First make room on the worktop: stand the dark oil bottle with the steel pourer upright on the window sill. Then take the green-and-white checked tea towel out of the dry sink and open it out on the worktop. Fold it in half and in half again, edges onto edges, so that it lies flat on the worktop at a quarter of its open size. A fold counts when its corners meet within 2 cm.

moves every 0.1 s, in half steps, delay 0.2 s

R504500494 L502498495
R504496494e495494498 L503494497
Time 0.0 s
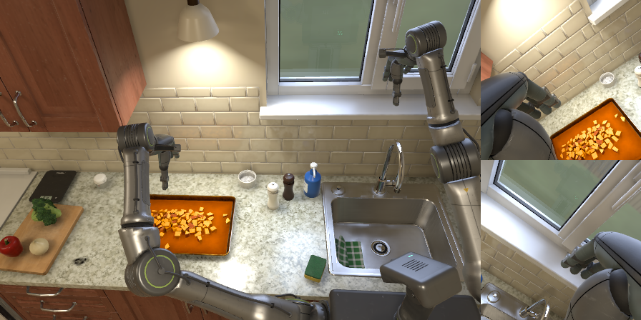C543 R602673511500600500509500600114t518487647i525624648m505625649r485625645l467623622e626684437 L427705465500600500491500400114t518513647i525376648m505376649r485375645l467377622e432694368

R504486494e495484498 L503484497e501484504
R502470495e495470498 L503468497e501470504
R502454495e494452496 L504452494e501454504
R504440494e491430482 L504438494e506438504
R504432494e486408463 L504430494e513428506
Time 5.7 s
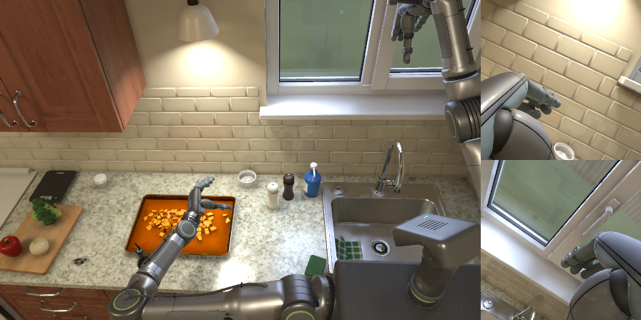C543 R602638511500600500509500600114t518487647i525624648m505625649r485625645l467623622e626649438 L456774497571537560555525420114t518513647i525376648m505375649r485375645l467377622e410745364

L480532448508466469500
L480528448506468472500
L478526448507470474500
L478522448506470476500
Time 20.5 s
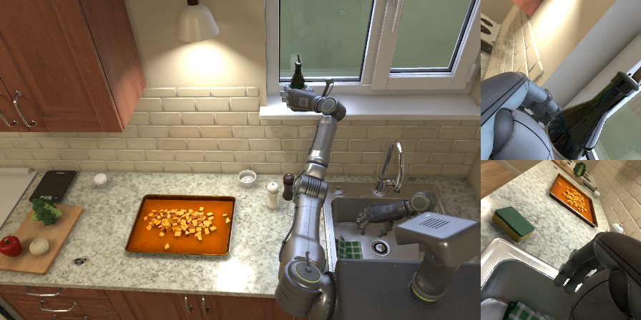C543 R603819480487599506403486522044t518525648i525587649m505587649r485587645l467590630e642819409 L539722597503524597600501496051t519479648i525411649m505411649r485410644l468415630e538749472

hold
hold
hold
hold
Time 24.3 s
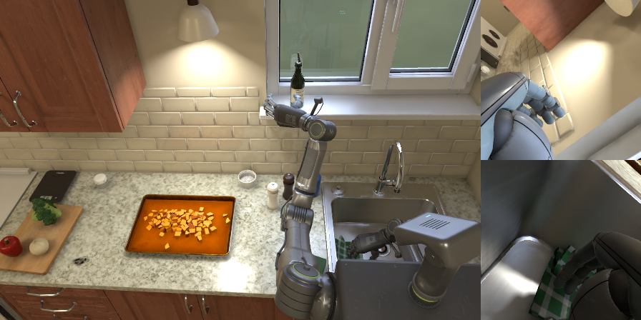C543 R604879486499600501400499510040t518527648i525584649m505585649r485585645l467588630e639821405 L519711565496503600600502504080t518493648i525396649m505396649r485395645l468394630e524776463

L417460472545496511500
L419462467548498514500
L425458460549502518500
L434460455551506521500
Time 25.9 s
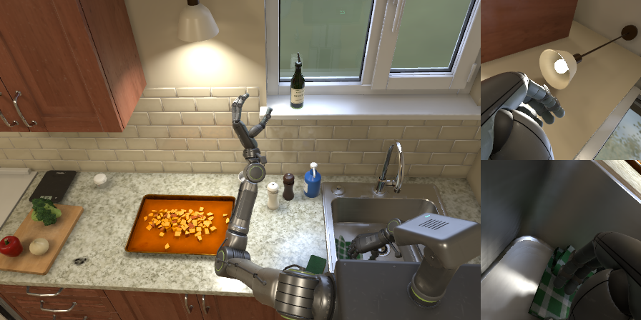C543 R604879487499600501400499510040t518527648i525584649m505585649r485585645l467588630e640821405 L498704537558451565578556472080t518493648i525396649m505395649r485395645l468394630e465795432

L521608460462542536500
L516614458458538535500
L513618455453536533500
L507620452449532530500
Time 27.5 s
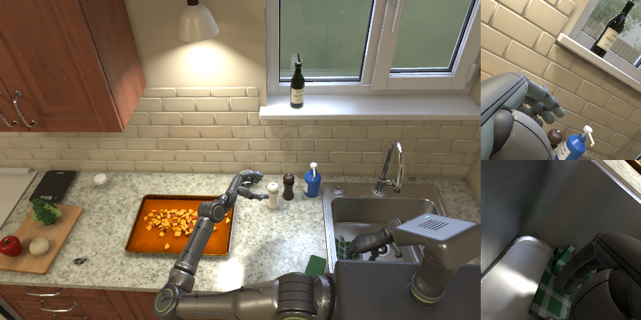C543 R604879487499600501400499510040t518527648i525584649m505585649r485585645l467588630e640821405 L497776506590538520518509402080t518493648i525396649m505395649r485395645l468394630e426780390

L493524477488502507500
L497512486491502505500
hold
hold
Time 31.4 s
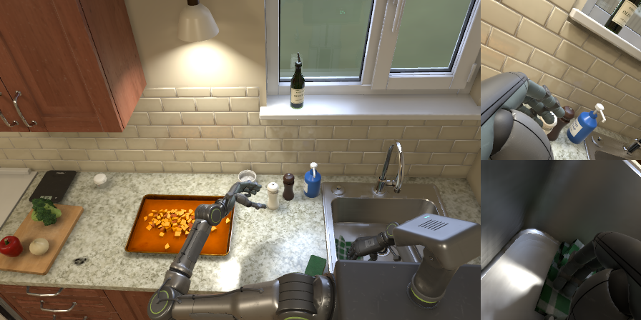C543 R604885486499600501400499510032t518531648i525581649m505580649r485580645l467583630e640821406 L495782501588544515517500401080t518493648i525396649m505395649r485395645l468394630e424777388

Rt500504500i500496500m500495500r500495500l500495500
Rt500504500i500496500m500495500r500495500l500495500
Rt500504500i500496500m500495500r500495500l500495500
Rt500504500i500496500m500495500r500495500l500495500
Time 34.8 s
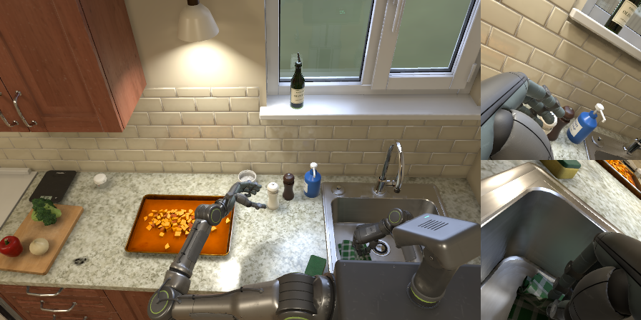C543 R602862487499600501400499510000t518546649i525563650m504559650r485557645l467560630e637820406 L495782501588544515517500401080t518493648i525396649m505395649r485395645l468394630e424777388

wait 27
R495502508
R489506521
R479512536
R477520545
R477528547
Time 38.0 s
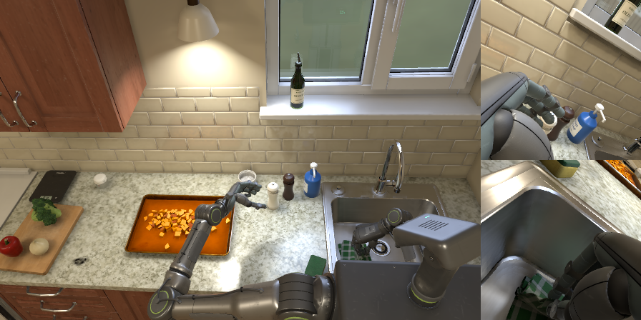C543 R601863489499600500400499510000t518546649i525563650m504559650r485557645l467560630e637818409 L495782501588544515517500401080t518493648i525396649m505395649r485395645l468394630e424777388

R480534544
R485538540
R486540537
R489536532
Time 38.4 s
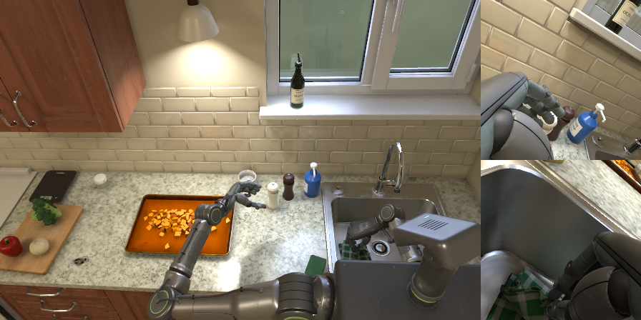C543 R597868497499600500400499509000t518546649i525563650m504559650r485557645l467560630e636813417 L495782502588544515517500401080t518493648i525396649m505395649r485395645l468394630e424777388

R492528524
R495516515
hold
hold
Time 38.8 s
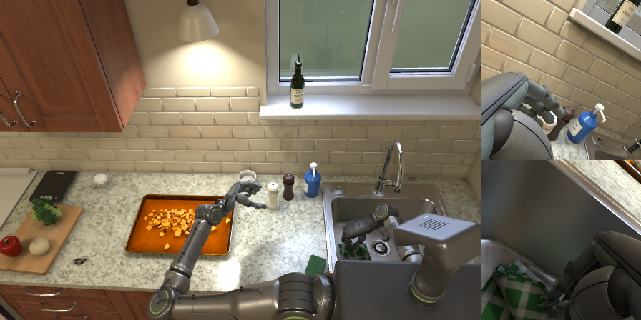C543 R595875502500600500400500509000t518546649i525563650m504559650r485557645l467560630e636809423 L495782501588544515517500401080t518493648i525396649m505395649r485395645l468394630e424777388

hold
hold
hold
Rt501514496i500493498m501496498r500501500l500501500
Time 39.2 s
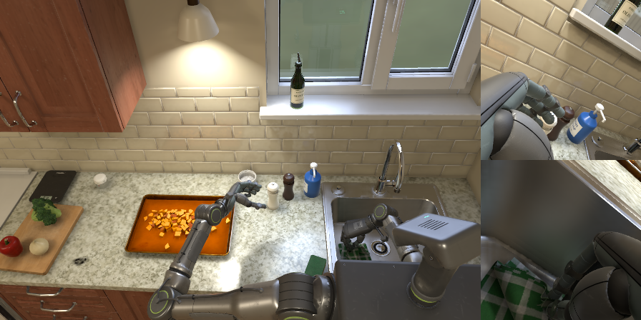C543 R594875503499600501400499510000t518546649i525563650m504559650r485557645l467560630e636809423 L495782501588544515517500401080t518493648i525396649m505395649r485395645l468394630e424777388

Rt500505497i500500499m500504499r499508501l498508501
Rt500490499i500513500m500513500r500515501l498519501
Rt499481499i499520500m500523499r500524500l501520500
Rt500480500i500519500r501520500l501516499
Rt500489500m500513499r500512499l501509499
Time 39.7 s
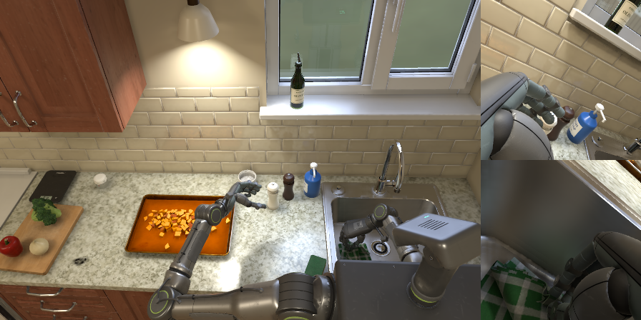C543 R594875503499600501400499510017t518538648i525574650m505572650r485573646l466577631e636809423 L495782501588544515517500401080t518493648i525396649m505395649r485395645l468394630e424777388

Rm500505500r500505499l501507500
Rl501504500
hold
hold
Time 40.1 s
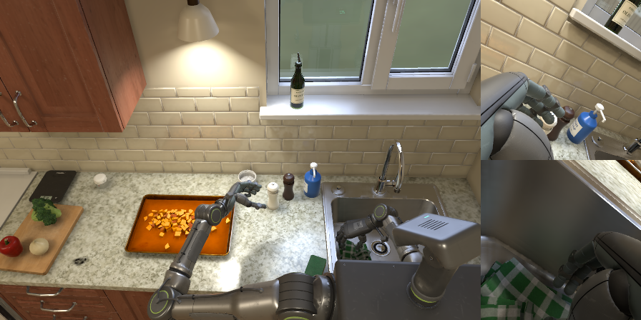C543 R594875503499600501400499510040t518527648i525585650m505585649r485585645l467588630e636809423 L495782501588544515517500401080t518493648i525396649m505395649r485395645l468394630e424777388

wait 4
R503496497
hold
R503492497
R507480497
R519468493
R541464474499500498500
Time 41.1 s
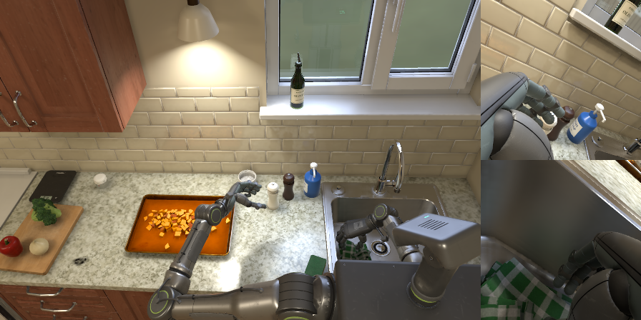C543 R595875503499600501400499510040t518527648i525585650m505585649r485586645l467588630e636809423 L495782501588544515517500401080t518493648i525396649m505395649r485395645l468394630e424777388

R563472452
R584490429
R593510419499500496500
R587532424
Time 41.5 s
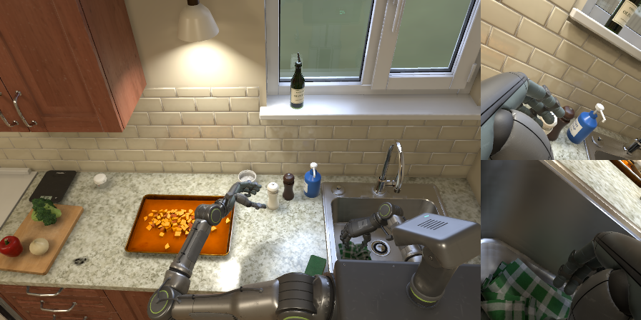C543 R601870498500600501400500510040t518527648i525585650m505585649r485586644l467588630e640815416 L495782501589544515517500401080t518493648i525396649m505395649r485395645l468394630e424777388

R567546440
R541550463
R519546482
R506528493
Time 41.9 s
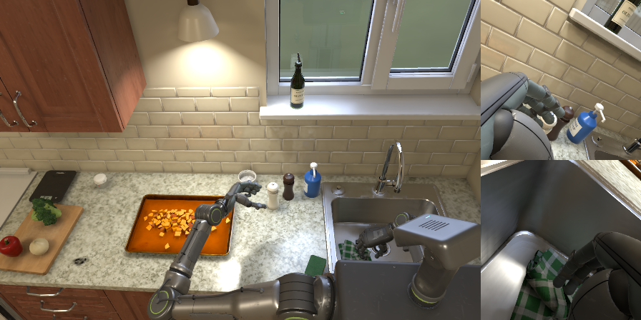C543 R614875487501600501400501510040t518527648i525585650m505585649r485586644l467588630e647821405 L495782501588544515517500401080t518493648i525396649m505395649r485395645l468394630e424777388

hold
R501502497
hold
hold
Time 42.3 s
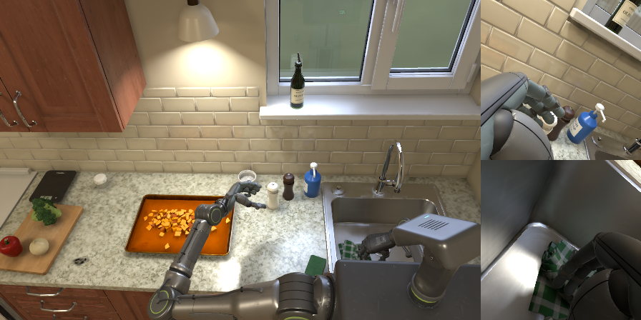C543 R615880486502600500400502510040t518527648i525585650m505585649r485586644l467588630e647821405 L495782501588544515517500401080t518493648i525396649m505395649r485395645l468394630e424777388

hold
R504500499
R507502497
R511506496
R511506496
R511508496
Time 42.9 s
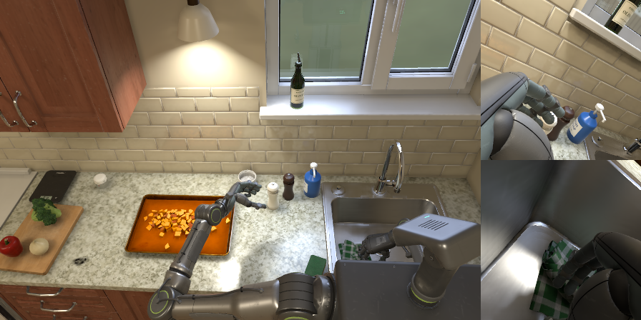C543 R616880486502600500400502510040t518527648i525585650m505585649r485586644l467588630e647822405 L495782501588544515517500401080t518493648i525396649m505395649r485395645l468394630e424777388

R512506498
R512508498
R512508498
R509508496
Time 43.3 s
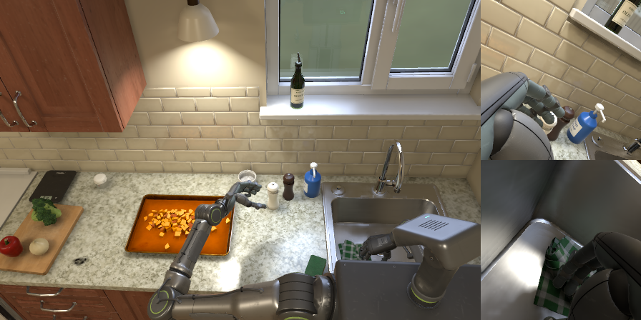C543 R618882485502600500400502510040t518527648i525585650m505585649r485586644l467588630e649822404 L495782501588544515517500401080t518493648i525396649m505395649r485395645l468394630e424777388

R507508497
R503508497
R497506497
R493506498
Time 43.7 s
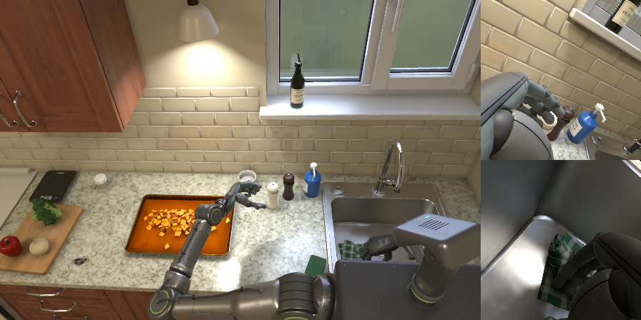C543 R619883485502600500400502510040t518527648i525585650m505585649r485586644l467588630e649822404 L495782501588544515517500401080t518493648i525396649m505395649r485395645l468394630e424777388

R489506498
R491506499
R495508498
R499510498
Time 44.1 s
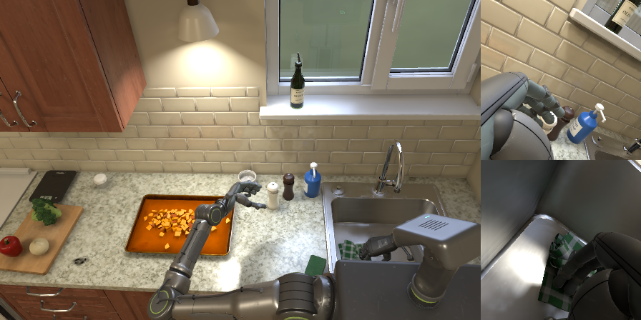C543 R617885485502600500400502510040t518527648i525585650m505585649r485585644l467588630e648822405 L495782501588544515517500401080t518493648i525396649m505395649r485395645l468394630e424777388

R501512497
R501498497
hold
hold
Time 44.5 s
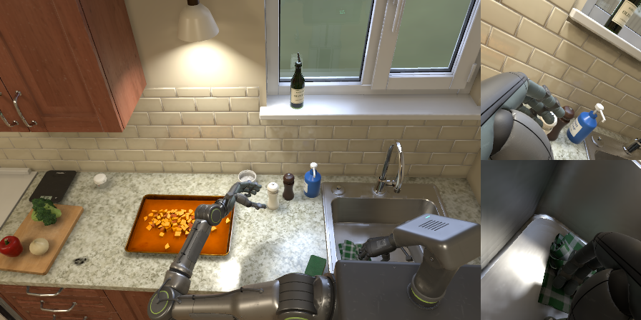C543 R617885485501600500400501510039t518527648i525584649m505584649r485585644l467588630e648821405 L495782501588544515517500401080t518493648i525396649m505395649r485395645l468394630e424777388

hold
Rr500501501
Ri499500499
hold
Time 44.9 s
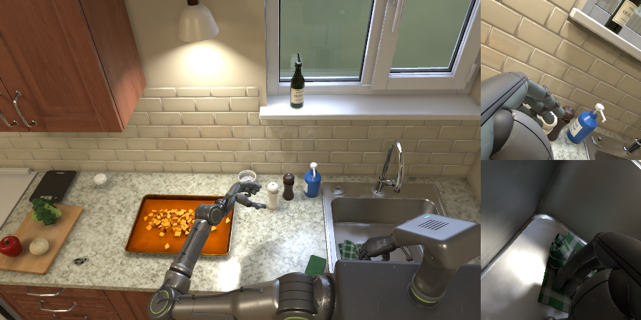C543 R617885485502600500400502510040t518527648i525584649m505585649r485585644l467588630e648822405 L495782501588544515517500401080t518493648i525396649m505395649r485395645l468394630e424777388

Rt500503500i500496500m500497500r500497500l500497500
Rt500505500i501497500m500495500r500495500l500495500
Ri500496500m500495500r500495500l500495500
Rt500504500i500496500m500495500r500495500l500495500
Rt500504500m500495500r500495500l500495500
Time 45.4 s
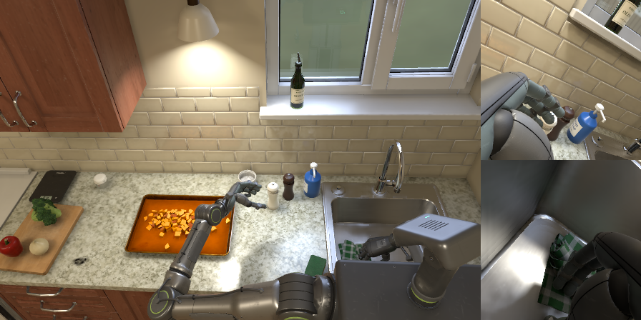C543 R617885485502600500400502510033t518530648i525581649m505581649r485581645l467584630e648822405 L495782501588544515517500401080t518493648i525396649m505395649r485395645l468394630e424777388

Rt500504500i500496500m500495500r500495500l500495500
Rt500504500i500496500m500495500r500495500l500495500
Rt499504500i500496500m500495500r500495500l500495500
Rt499504500i500496500m500495500r500495500l500495500
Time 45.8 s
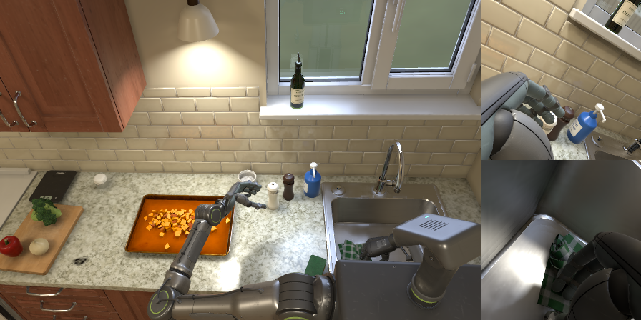C543 R617885485502600500400502510023t518535648i525577649m505575649r485575645l467578630e648822405 L495782501588544515517500401080t518493648i525396649m505395649r485395645l468394630e424777388

Rt500504500i500495500m500495500r500495500l500494500
Rt500504500i500495500m500495500r500495500l500494500
Rt500505500i500495500m500495500r500495500l500494500
Rt500505500i500495500m500495500r500494500l500494500
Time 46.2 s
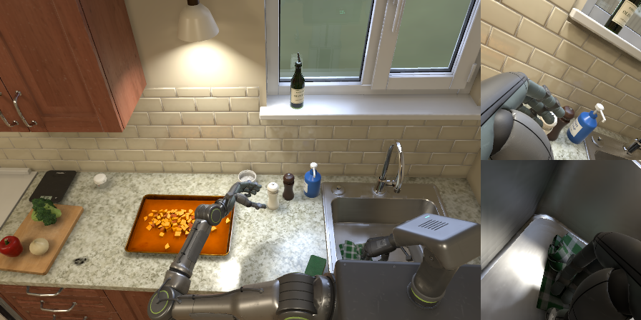C543 R617885485502600500400502510012t518540648i525571649m505568649r485569645l467571630e648822405 L495782501588544515517500401080t518493648i525396649m505395649r485395645l468394630e424777388

Rt500505500i500495500m500495500r500494500l501494500
Rt500505500i500495500m500495500r500494500l501494500
Rt500505500i500494500m500495500r500495500
Rt500505500i500494500m500495500
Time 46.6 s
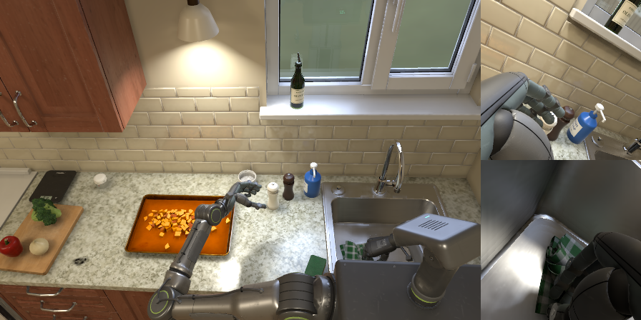C543 R617885485502600500400502510000t518546648i525565649m505562649r485562645l467563630e648822405 L495782501588544515517500401080t518493648i525396649m505395649r485395645l468394630e424777388

Rt500505500i500493499
Rt500506500i500496499m500499500
Rt500507498i500496499m500498499
Rt501512496i499493498m500497498
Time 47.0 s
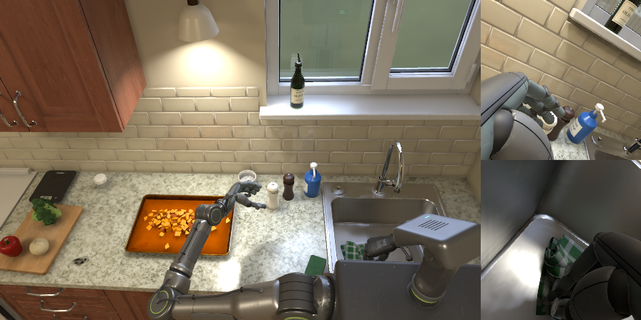C543 R617885485502600500400502510000t518548649i525560650m505558650r485558645l468560630e648822405 L495782501588544515517500401080t518493648i525396649m505395649r485395645l468394630e424777388

Rt501513495i499492497m501496498
hold
Rt502512496
hold
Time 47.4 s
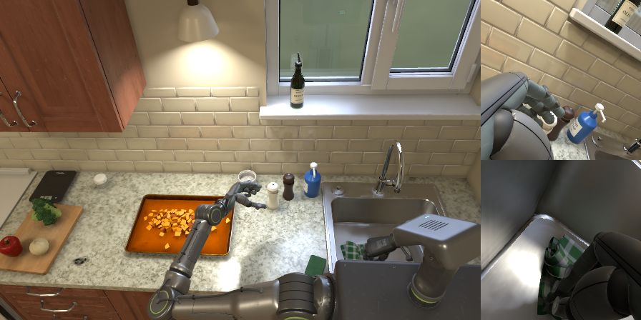C543 R617885485502600500400502510000t516550649i525559649m505557649r485558645l468560630e648822405 L495782501588544515517500401080t518493648i525396649m505395649r485395645l468394630e424777388

hold
hold
hold
R502500499
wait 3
R501486497
R497470499
R495452498m500497498
R491442499
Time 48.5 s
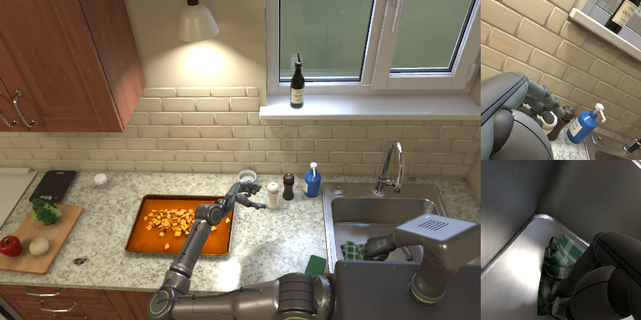C543 R617884485502600500400502510000t517549649i525559649m505557650r485558645l468560630e648822405 L495782501588544515517500401080t518493648i525396649m505395649r485395645l468394630e424777388

R491436499
R491436499
R493442498
R493454498
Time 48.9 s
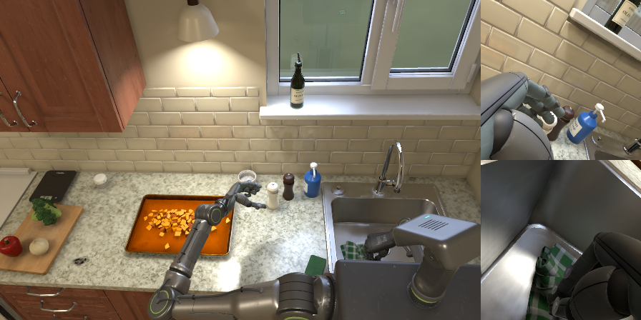C543 R616875486502600500400502510000t517549649i525559649m505557649r485558645l468560630e647822404 L495782501589544515517500401080t518493648i525396649m505395649r485395645l468394630e424777388

R497470499t501501499i500502500m500504500r500504500l500504500
R499484498
Ri500502500r500503500
Rm500501500
